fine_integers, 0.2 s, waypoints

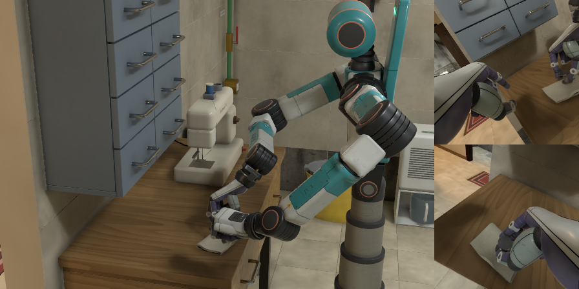R 401 291 58, -6 34 -94, 100 3 -5, 21, tips 14 27 122, 24 62 123, 6 64 123, -8 28 64, -17 31 56. L 360 472 123, 40 -34 -85, -85 20 -48, 2, tips 17 -38 122, 21 -80 123, 5 -29 85, -8 -26 73, -17 -29 64. Camera 34 1845 905, 22 -91 -35, -97 -24 0
40108,29055,5828,-19818,-20327,-3046,2121,1399,2672,12219,2368,6205,12277,580,6380,12262,-803,2837,6432,-1671,3131,5640,35967,47164,12331,-17384,23367,-8092,193,1710,-3761,12215,2114,-7996,12324,527,-2913,8544,-842,-2592,7253,-1701,-2877,6367

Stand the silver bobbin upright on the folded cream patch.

39987,29206,4678,-19874,-20474,-3286,640,1655,3870,11849,2235,5482,12100,578,6076,12161,-850,2845,6299,-1588,3139,5690,35956,47172,12320,-17386,23366,-8091,209,1460,-3756,12188,2142,-8045,12319,563,-2890,8523,-860,-2589,7217,-1639,-2888,6392
